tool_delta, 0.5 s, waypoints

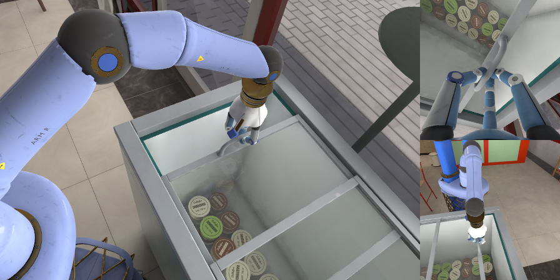R 153 647 452, 0 100 0, -51 0 86, 1, tips 0 -14 146, 5 2 146, -5 2 145. Camera 1548, 9 83 55, 99 -11 0

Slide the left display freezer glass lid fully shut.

R500591497500500500523t500523486i472484475m527484476
